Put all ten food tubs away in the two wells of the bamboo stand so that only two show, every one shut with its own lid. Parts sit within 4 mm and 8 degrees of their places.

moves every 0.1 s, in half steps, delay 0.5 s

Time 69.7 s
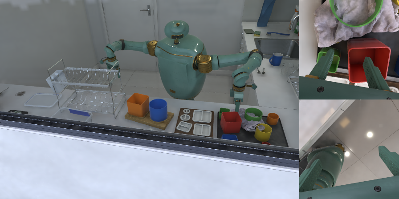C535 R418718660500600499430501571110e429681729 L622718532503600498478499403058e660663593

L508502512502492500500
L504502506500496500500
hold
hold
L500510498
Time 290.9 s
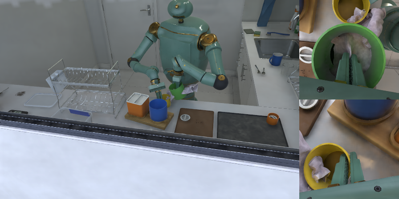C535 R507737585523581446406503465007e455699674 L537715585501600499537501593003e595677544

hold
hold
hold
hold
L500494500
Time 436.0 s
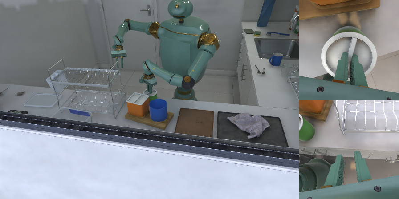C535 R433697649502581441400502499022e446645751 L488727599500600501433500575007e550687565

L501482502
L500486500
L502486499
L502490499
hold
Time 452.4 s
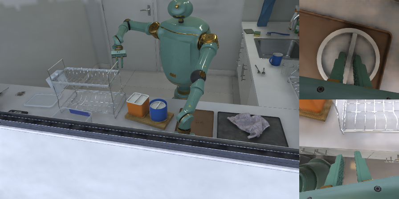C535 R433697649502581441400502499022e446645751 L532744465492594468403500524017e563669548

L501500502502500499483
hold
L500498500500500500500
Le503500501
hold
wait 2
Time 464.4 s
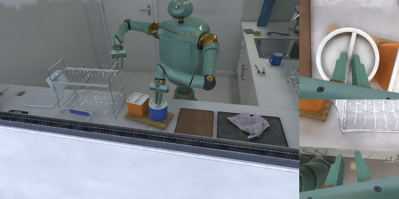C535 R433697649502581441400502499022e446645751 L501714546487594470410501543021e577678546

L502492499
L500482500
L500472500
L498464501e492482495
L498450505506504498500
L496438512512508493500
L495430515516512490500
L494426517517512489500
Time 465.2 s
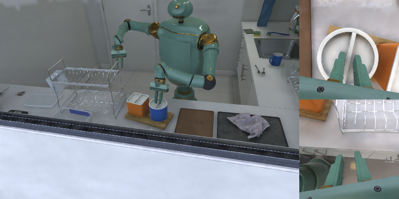C535 R433697649502581441400502499022e446645751 L501711546487594470410501543017e577676545

L495436515516510490500
L498448511512510493500e484460497
L501466508509506495500
L501478508505504496500
L501490504
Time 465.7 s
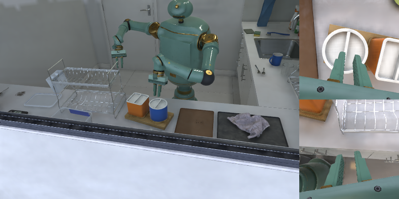C535 R433697649502581441400502499022e446645751 L500697549489597478413501549017e573666543

hold
hold
hold
hold
hold
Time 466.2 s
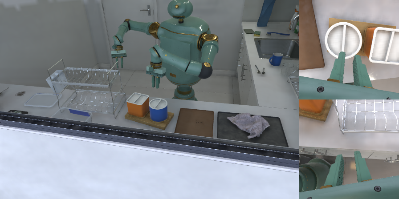C535 R433697649502581441400502499022e446645751 L499685552494599489417501555017e569655542

hold
R500500500500500500540 L505500515502500499540
R500500500500500500540 L510500533504500499540
R501498502500500500540 L513500548505502496540
R501498502500500500540 L517500564507502495540
R500498500500500500539 L519498570509502495540e490490502
R502500499 L519498570509502495515
L518498566507502495500e488474502
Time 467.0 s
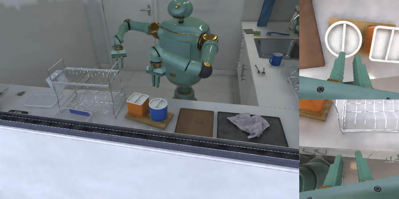C535 R433697649502581441400502499040e446645750 L500685553494599489417501555025e570654542

L518498562507502495500e491470503
R501498502 L517498551507502495500
L512500540505502496500
L510500526503502497500
L506498517504500499500
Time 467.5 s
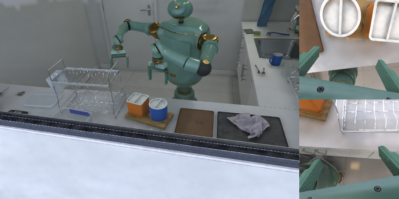C535 R433697649503581441400502499110e446646750 L504685569498600495418501557110e568651542

L503498509
hold
L501500502
hold
hold
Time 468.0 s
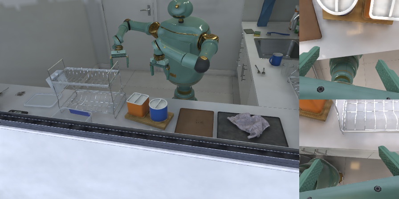C535 R433697649503581441400502499110e446645750 L508685582501600499419502558110e565646543

hold
hold
hold
hold
hold
hold
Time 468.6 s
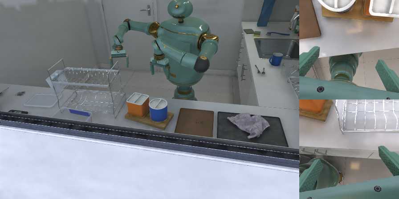C535 R433697649502581441400502499110e446645751 L508685583501600501418501558110e565646543

hold
hold
hold
hold
hold
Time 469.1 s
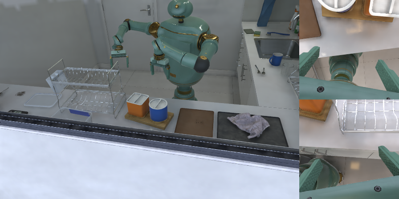C535 R433697649502581441400502499110e446645751 L508685583501600501418501558110e565646543

hold
hold
hold
hold
hold
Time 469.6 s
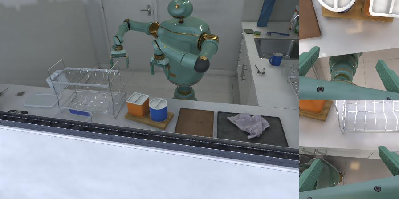C535 R433697649502581441400502499110e446645751 L508685583501600501418501558110e565646543

done
